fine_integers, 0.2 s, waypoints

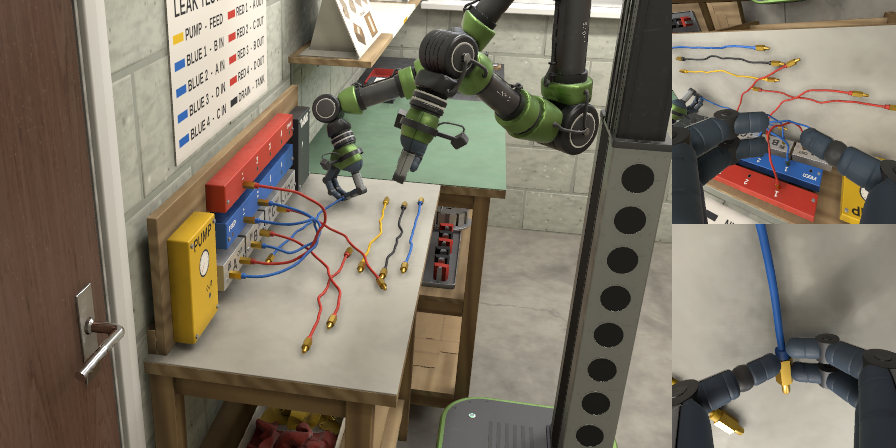R 538 -129 875, 5 -3 -100, 87 -49 6, 5, tips 0 -11 126, 12 10 130, -12 12 130. L 332 381 1141, 23 -37 -90, 16 93 -34, 24, tips 0 22 130, 12 -20 131, -12 -20 131. Base. Camera 191 1701 1614, 18 -90 -40, -98 -20 2
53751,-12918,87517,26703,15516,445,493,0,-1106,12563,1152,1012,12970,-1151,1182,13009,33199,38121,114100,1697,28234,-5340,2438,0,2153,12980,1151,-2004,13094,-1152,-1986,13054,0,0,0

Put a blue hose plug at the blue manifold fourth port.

53756,-12917,89652,26658,15589,528,0,0,-302,12122,1151,85,12442,-1151,254,12490,33182,38168,114077,1697,28231,-5345,2516,0,2210,12946,1151,-1983,13016,-1151,-1985,13059,-29,66,3
